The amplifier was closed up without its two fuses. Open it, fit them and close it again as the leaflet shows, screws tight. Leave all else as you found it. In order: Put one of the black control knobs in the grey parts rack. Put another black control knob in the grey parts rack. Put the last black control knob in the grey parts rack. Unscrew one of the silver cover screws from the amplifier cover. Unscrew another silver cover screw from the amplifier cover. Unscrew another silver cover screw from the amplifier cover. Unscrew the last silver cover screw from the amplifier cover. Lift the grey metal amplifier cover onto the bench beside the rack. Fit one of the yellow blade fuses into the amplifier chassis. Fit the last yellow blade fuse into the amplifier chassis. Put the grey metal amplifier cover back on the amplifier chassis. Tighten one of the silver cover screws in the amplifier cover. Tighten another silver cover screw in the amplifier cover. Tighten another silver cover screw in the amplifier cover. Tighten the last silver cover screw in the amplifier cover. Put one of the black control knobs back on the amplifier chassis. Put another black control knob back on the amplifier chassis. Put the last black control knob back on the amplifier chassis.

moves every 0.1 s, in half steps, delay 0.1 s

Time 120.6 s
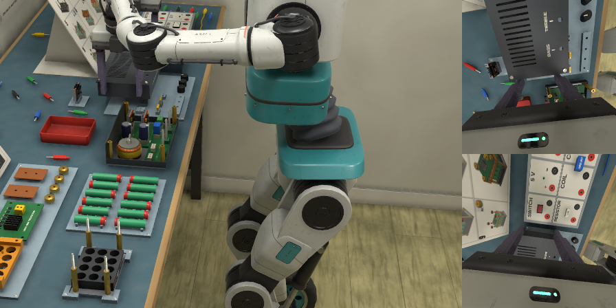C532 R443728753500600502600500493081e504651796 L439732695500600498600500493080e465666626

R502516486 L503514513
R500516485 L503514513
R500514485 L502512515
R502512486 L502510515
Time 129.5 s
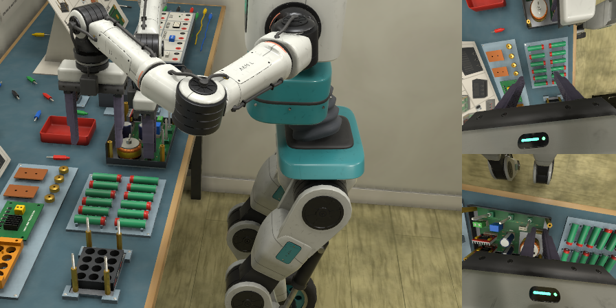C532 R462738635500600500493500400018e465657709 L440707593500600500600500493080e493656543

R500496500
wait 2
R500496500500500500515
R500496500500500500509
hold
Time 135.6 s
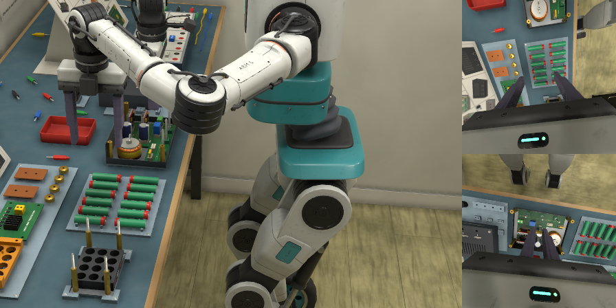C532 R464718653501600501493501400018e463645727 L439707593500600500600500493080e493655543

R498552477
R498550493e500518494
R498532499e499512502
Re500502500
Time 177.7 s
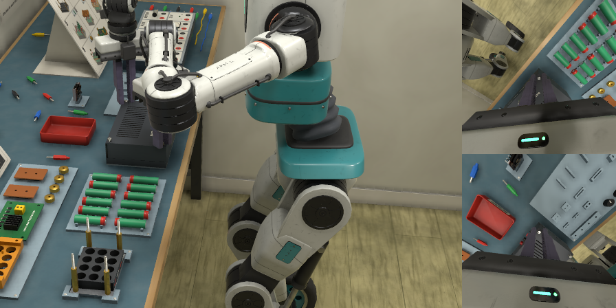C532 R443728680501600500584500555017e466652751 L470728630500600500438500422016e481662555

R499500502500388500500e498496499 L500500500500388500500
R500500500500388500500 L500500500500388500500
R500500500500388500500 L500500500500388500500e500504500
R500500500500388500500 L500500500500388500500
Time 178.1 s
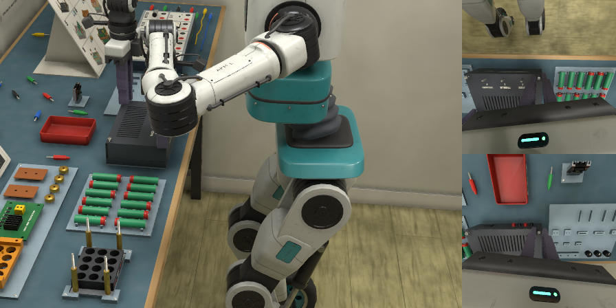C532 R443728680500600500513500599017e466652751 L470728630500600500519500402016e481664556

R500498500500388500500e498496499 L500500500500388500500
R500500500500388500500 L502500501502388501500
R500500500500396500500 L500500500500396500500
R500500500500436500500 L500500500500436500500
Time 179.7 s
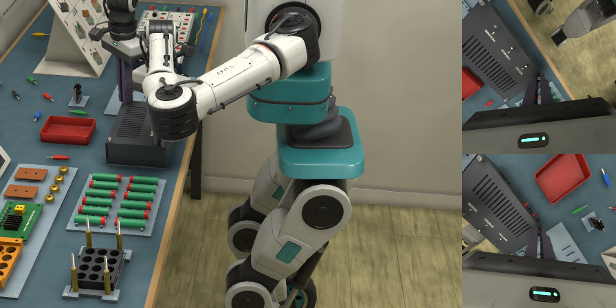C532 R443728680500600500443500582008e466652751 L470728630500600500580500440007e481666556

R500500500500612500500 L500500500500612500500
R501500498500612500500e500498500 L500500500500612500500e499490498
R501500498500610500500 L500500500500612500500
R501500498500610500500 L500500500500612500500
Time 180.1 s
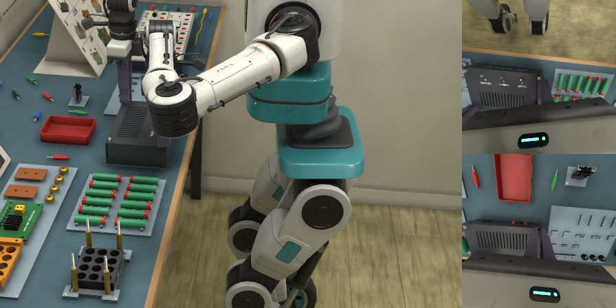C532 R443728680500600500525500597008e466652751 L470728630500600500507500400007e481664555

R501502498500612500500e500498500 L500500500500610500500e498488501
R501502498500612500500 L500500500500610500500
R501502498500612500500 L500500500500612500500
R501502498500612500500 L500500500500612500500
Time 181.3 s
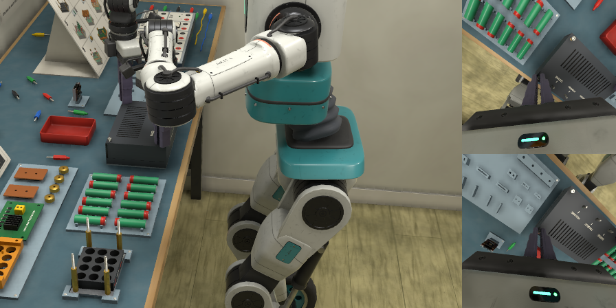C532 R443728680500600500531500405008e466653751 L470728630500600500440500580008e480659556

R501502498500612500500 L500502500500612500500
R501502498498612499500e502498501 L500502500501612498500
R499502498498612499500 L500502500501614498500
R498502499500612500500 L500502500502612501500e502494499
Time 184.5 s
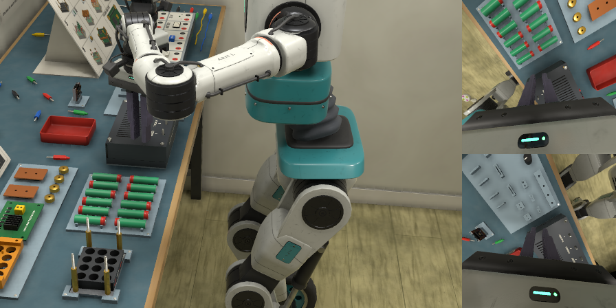C532 R456723683500600500580500440019e468651757 L458723627500600500406500535018e481656555

R519500499500390500500e500496500 L481500501499392502500e494498507
R519500499500390500500 L481500501500390500500
R519500499500388500500 L481500503500390500500
R519500497500388500500 L481500503500390500500
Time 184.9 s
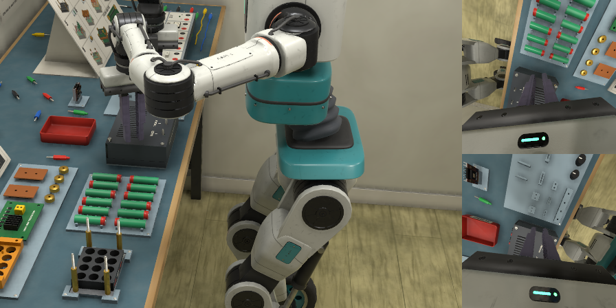C532 R460723683500600500598500521019e468650757 L454723627500600500411500454018e480655556

R520502495500390500500e499496498 L480502505500390500500
R520502495500390500500 L480502505500390500500
R518502494500388500500 L482502506500390500500e491496512
R519502492500388500500 L482502506500392500500
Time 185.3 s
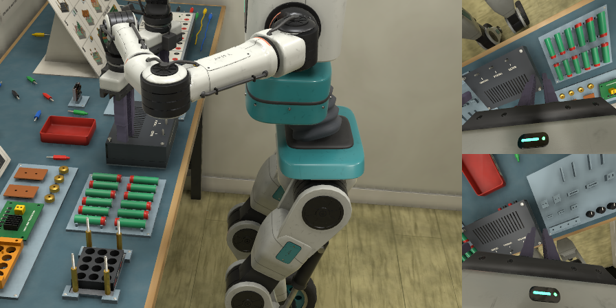C532 R465723682500600500548500588019e468650757 L449723628500600500476500403018e478657558

R519502492500390500500e497496495 L480502507500392500500
R519502492500390500500 L481502509500390500500
R519502491500388500500 L483502510500390500500
R519504491500388500500 L481502509500390500500
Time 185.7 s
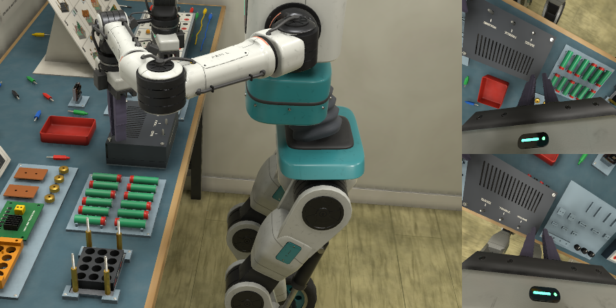C532 R469724680500600500465500594019e467650755 L445724629500600500557500418018e476656561

R519504491500388500500 L481504509499390502500
R520504489500390500500e495498486 L481504509499390502500
R515502491500416500500e497492489 L485502509500416500500
R505500497500460500500e499496496 L495500505500462500500
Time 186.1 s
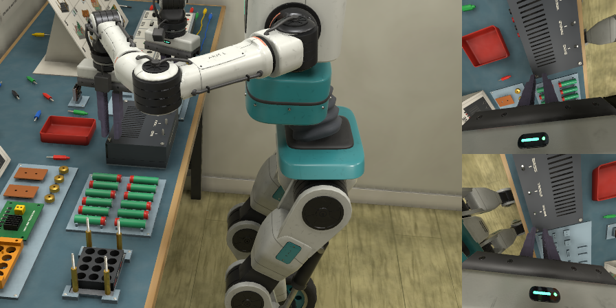C532 R473725678500600500406499535019e466651752 L441724631500600500599500488018e474658564

L500500500
hold
L500502500502500501500
hold
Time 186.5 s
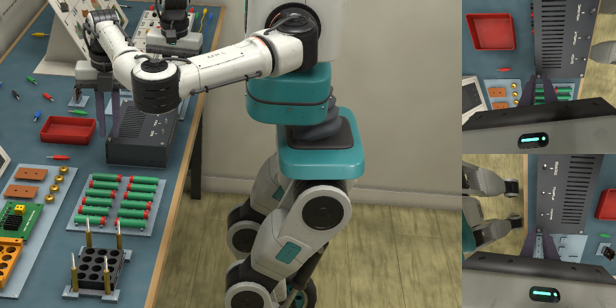C532 R474724678499600500402499517019e466651752 L440724632500600500600500505018e473658565

L500500500500500500500
R501504498501498498500 L500502500500498500500
R501510498501492498500 L498508501500494500500
R500514500500492500500 L498514501500494500500
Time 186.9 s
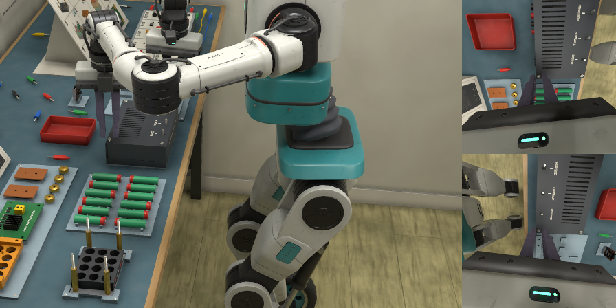C532 R474725677500600500401500517019e466651752 L440725632500600500600500506018e473658565

R500514500 L500514500
R500510500 L500510500
hold
hold
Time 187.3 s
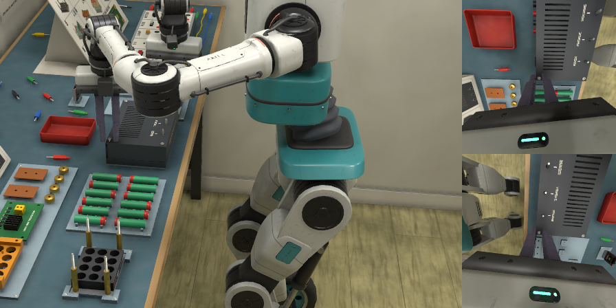C532 R474728677500600500401500513019e466652752 L440728632500600500600500509018e473660565

hold
R500500500500504500482 L500498500500504500482
R500500500500506500500 L500498500500506500500
R500500500500506500500 L500498500500506500500
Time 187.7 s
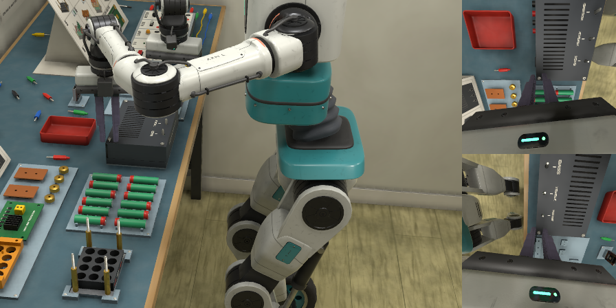C532 R474728677500600500401500515019e466652752 L440728632500600500600500508018e473660565

R500500500500514500500 L500500500500514500500
R500500500500552500500 L500500500500552500500e500494500
R500500500500592500500 L500500500500590500500
R500500500500608500500 L500500500500608500500
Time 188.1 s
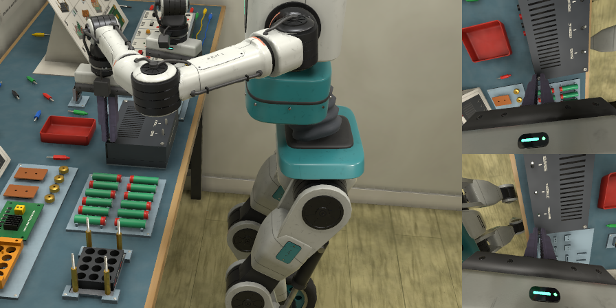C532 R474728677500600500406500534008e466653752 L440727632500600500599500488008e473659565

R502500501500610500500 L500500500500612500500e497492503
R502500501500610500500 L500500500500612500500
R502500501500612500500 L500500500499612502500
R502500501500612500500e500498500 L500500500500610500500
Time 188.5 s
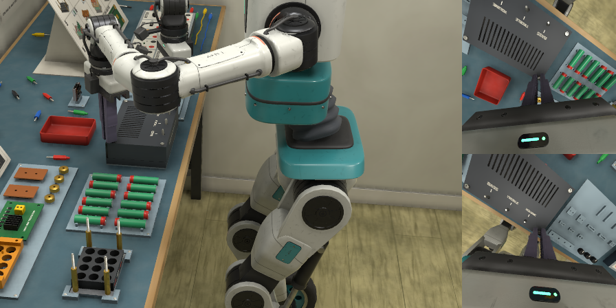C532 R474728678500600500473500596008e466654752 L440727632500600500547500412008e473658565

R502500499500612500500 L500500500500610500500e500494500
R502500499500612500500 L500500500500612500500
R502500499500610500500 L499500502500612500500
R502500499500610500500 L499500502500612500500
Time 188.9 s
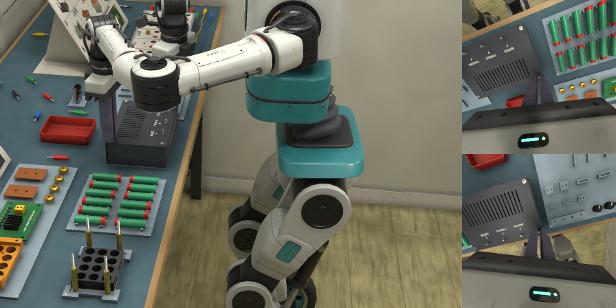C532 R474728678500600500556500583008e466654752 L440728632500600500465500407008e473657565

R501500498498612499500 L499500502500612500500e498492501
R501500498498612499500 L500500500502612501500
R501500498498612499500e501506496 L500500500502612501500
R501500498500612500500 L500500500500612500500
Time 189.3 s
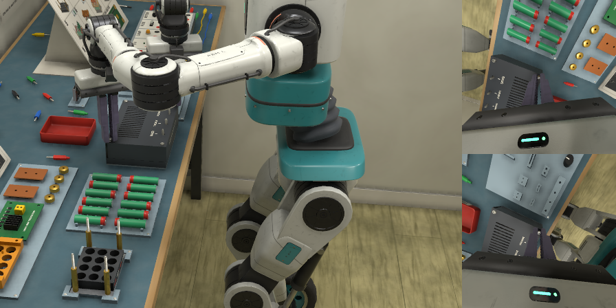C532 R474728678500600500599500512008e467657752 L440728632500600500406500466008e473657565

R501500498500610500500 L500500500500610500500
R499500498498610499500 L500500500500610500500
R499500498498612499500e500504500 L500500500500612500500e502494501
R499500498500612500500 L500500500500612500500
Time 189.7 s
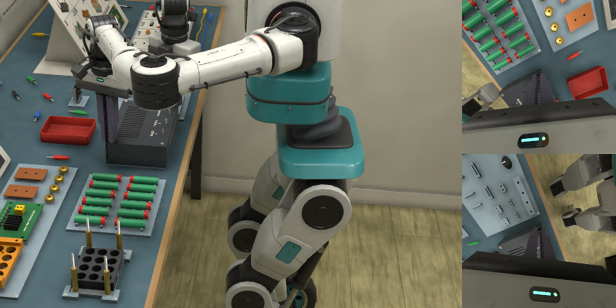C532 R474728678500600500574500433008e467659752 L440728632500600500413500549008e473657565

R499500498500612500500 L500500500500612500500
R499500498500612500500 L500500500502612501500
R498500499499612502500e501506502 L500500500502612501500e499492498
R498500499499612502500 L500500500500610500500
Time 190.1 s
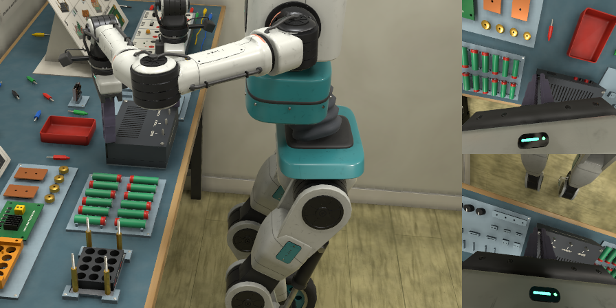C532 R474728678500600501497501400008e467660752 L440728632500600500480500598008e473656565

R498500499500612500500 L500502500500610500500
R498500499500612500500 L500502500500612500500
R498500499499604502500e501504504 L500502500500604500500
R498500499499564502500 L500502500500564500500
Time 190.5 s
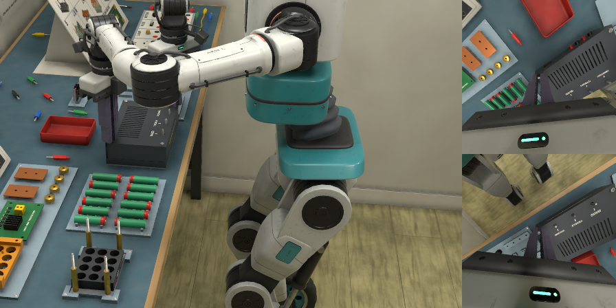C532 R474728677500600500423501436008e467662752 L440728632500600500561500580008e473655565

L500502500500522500500
R500500500500502500500
hold
R499500502500500500514 L500500500500500500515
R499500502500502500508 L500500500500502500508
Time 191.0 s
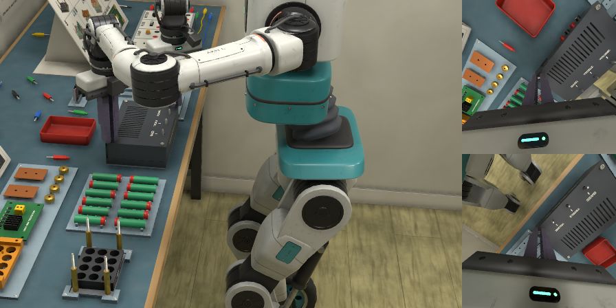C532 R474728677500600500413500451008e467662752 L440728632500600500575500567008e473655565

R499500502500504500500 L500500500500504500500
R500500500500498500500 L500500500500498500500
R501500498500484500500 L500500500500482500500
R500500500500444500500 L500500500500444500500e500498500
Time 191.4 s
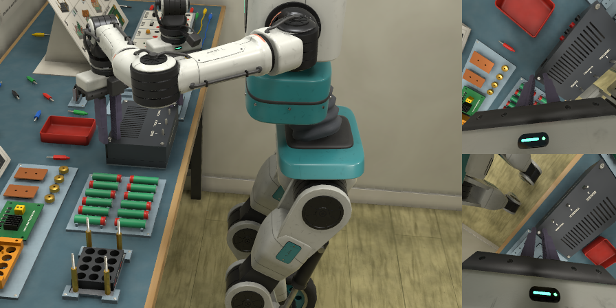C532 R474728678500600500413500450016e467662752 L440728632500600500574500568016e473655565

R500500500500406500500 L500500500500408500500
R500500500500392500500 L499500502500392500500
R500500500500388500500 L500500500500388500500e501496498
R500500500500388500500 L500500500500388500500
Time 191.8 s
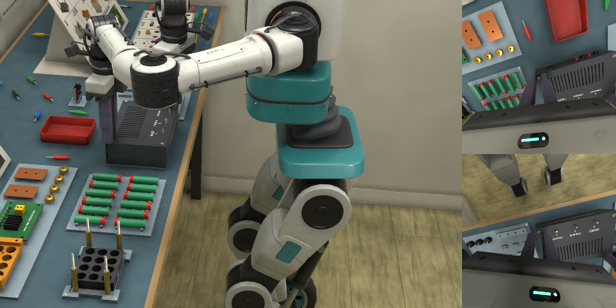C532 R474728677500600500465500406016e467661752 L440728632500600500513500599016e473656565

R500500500500388500500e499488498 L500500500500388500500
R500500500500388500500 L500500500500388500500
R500500500500388500500 L498500499500388500500
R499500502500388500500 L500500500500388500500
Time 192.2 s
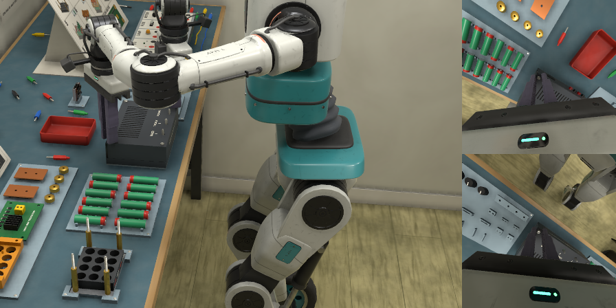C532 R474728677500600500549500413016e467659752 L440728632500600500433500574016e473656565

R500500500500388500500 L500500500500388500500e500498500
R500500500500388500500 L500500500500388500500
R500500500500388500500e499486498 L500500500500388500500
R500500500500388500500 L502500501501388498500
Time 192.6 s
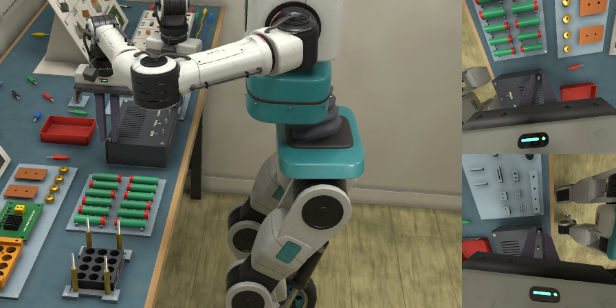C532 R474728678500600500598500481016e467658752 L440728632500600500400500497016e473656565

R500498500500388500500 L500500500501388498500
R500500500499388502500 L500500500498388499500e500500500
R500500500499388502500 L500500500498388499500
R500500500500388500500 L500500500500388500500
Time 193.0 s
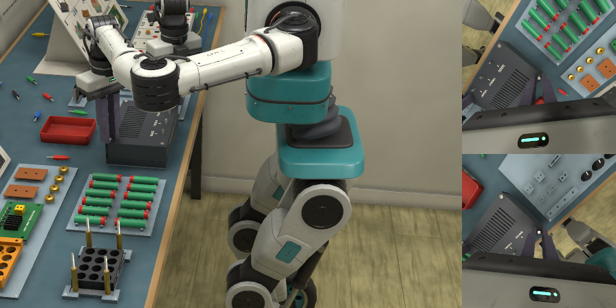C532 R474728678500600500578500562016e466656752 L440727632500600500437500422016e473657565

R500500500500388500500 L500500500500388500500e501500498
R498500499500388500500 L500500500500388500500
R500498500500388500500e499492502 L500498500500388500500
R500498500500388500500 L500498500500388500500
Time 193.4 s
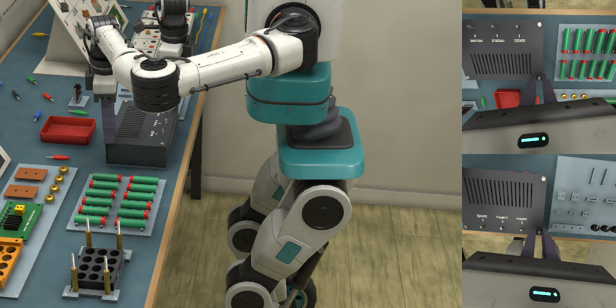C532 R474728678500600500504500600016e466655752 L440728632500600500518500402016e473658565

R500500500500388500500 L500500500500388500500
R500500500500390500500 L500502500500388500500e500504500
R500500500500390500500e498490499 L500500500500388500500
R500500500500388500500 L500498500500388500500
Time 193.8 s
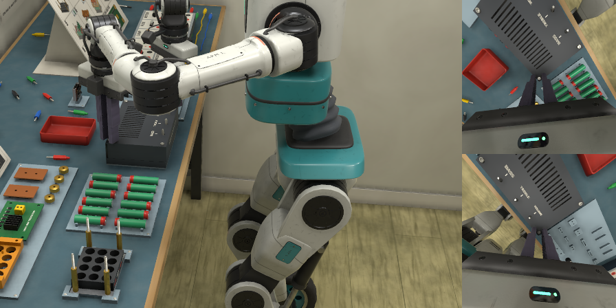C532 R474728678500600500427500568016e466654752 L440728632500600500587500450016e473659565

R500500500500394500500 L500500500500396500500
R500500500500436500500 L500502500500436500500
R500500500500480500500
hold
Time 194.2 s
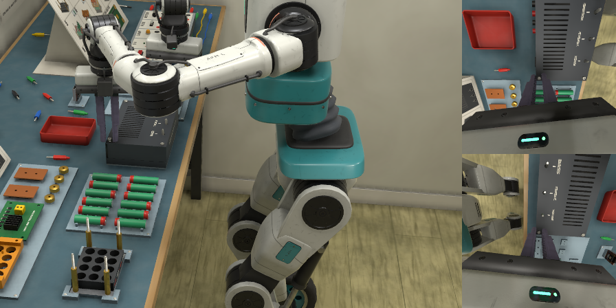C532 R474728678500600500401500514016e466653752 L440728632500600500600500509016e473660565

L500500500500500500500
hold
R500500500500500500484 L500500500500500500484
R500500500500502500500 L500500500500504500500
R500500500500506500500 L500500500500506500500
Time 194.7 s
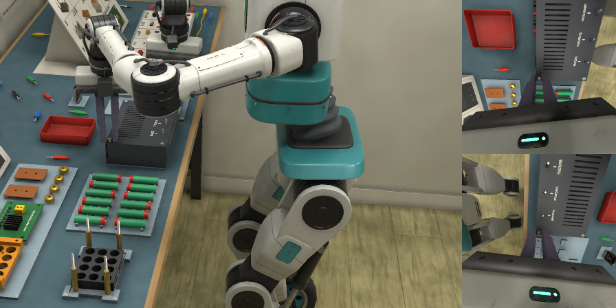C532 R474728678500600500401500514016e466653752 L440728632500600500600500509016e473660565

R500500500500506500500 L500500500500506500500
R500500500500514500500 L500500500500514500500e501494498
R500500500500552500500 L500500500500552500500
R500500500500592500500 L500500500500592500500
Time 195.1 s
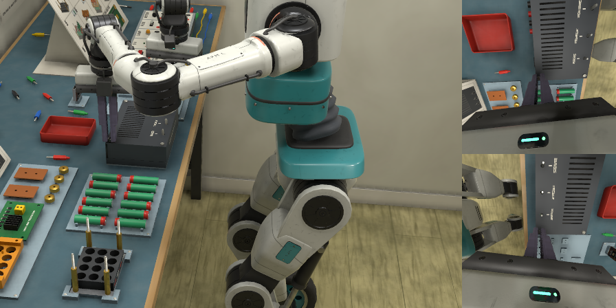C532 R474728678500600500403500526008e466653752 L440727632500600500600500496007e473659565

R500502500500608500500e500502500 L500500500500608500500e501490496
R500502500500610500500 L500500500500610500500
R501502498500612500500 L500500500500612500500
R501502498500612500500 L500500500500612500500
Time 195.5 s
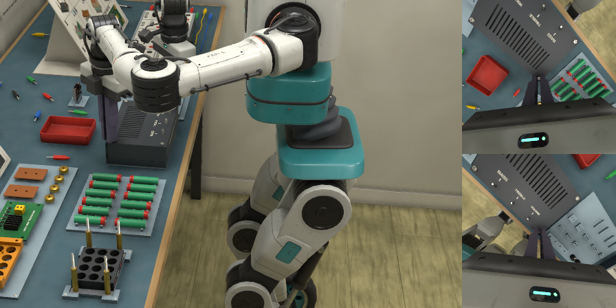C532 R474728678500600500453500588008e466653752 L440727632500600500565500424007e473658565

R501502498500610500500e499500502 L500500500500612500500
R501502498498612499500 L500500500500612500500e501492498
R501502498499612502500 L500500500500610500500
R501502498500610500500 L500500500500610500500
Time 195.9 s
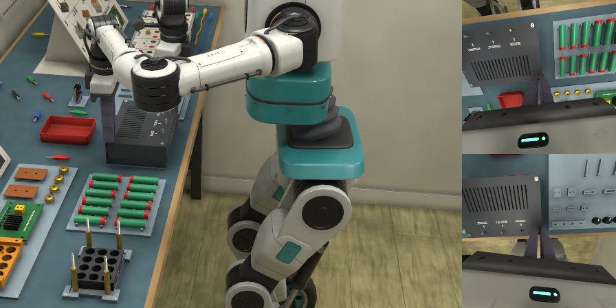C532 R474728678500600500537500593008e466654752 L440728632500600500485500401007e473657565

R501502498500610500500 L500500500500612500500
R501502498500612500500 L500500500500612500500e500496500
R501502498498612499500 L500500500500612500500
R501502498498612499500 L500500500500612500500
